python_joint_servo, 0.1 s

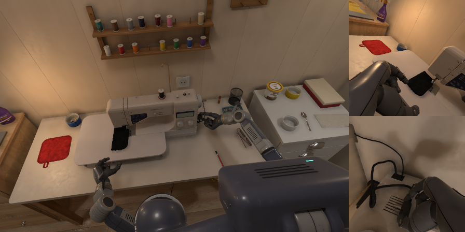R joints 11 53 -44 48 75 -55 120, 689 26 887, 41 91 0, 6 -3 -100, 16, tips 16 27 124, 17 71 125, 6 45 62, -10 43 56, -22 42 51. L joints -33 -7 100 119 53 -68 31, 378 461 953, 81 -34 -47, -39 -92 1, 32, tips 16 -14 125, 15 -79 126, 7 -44 74, -10 -41 66, -22 -39 59. Torso joints 546. Base. Camera -22 157 1749, 64 3 -77, -1 -100 -4
right.servo_j([0.188, 0.927, -0.766, 0.843, 1.300, -0.961, 2.091])
right.gripper.move(0.016)
right.move_thumb(0.016, 0.027, 0.124)
right.move_index(0.017, 0.071, 0.125)
right.move_middle(0.006, 0.045, 0.062)
right.move_ring(-0.010, 0.043, 0.056)
right.move_little(-0.022, 0.042, 0.051)
left.servo_j([-0.580, -0.120, 1.745, 2.085, 0.925, -1.191, 0.547])
left.gripper.move(0.032)
left.move_thumb(0.016, -0.014, 0.125)
left.move_index(0.015, -0.079, 0.126)
left.move_middle(0.007, -0.044, 0.074)
left.move_ring(-0.010, -0.041, 0.066)
left.move_little(-0.022, -0.039, 0.059)
torso.move(0.546)
base.move(0.000, 0.000, 0.000)

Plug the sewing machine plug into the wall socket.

right.servo_j([0.187, 0.929, -0.766, 0.840, 1.300, -0.962, 2.090])
right.gripper.move(0.001)
right.move_thumb(0.019, 0.063, 0.108)
right.move_index(0.021, 0.036, 0.110)
right.move_little(-0.021, 0.042, 0.051)
left.move_thumb(0.016, -0.015, 0.125)
left.move_index(0.015, -0.080, 0.126)
left.move_little(-0.021, -0.039, 0.059)
